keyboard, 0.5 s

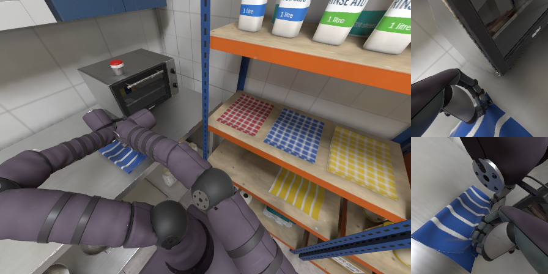R -328 582 454, 0 100 0, -85 0 53, 0, tips 16 37 138, 23 50 140, 6 48 139, -10 37 58, -23 35 52. L -493 582 570, -10 98 14, 56 17 -81, 0, tips 16 -37 138, 23 -50 140, 6 -49 139, -10 -37 57, -23 -36 52. Camera 999, 0 74 68, 100 0 0

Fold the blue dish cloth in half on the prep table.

L> f1
